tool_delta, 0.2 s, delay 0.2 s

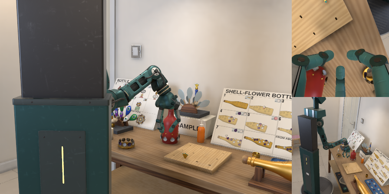R 91 311 1084, -3 100 -3, -99 -3 14, 30, tips 0 -23 152, 20 12 152, -20 12 152. Base. Camera 424, 0 16 99, 100 -2 0

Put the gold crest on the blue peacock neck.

R562428523501501498501t500499500i500500500m500500500 B500500500
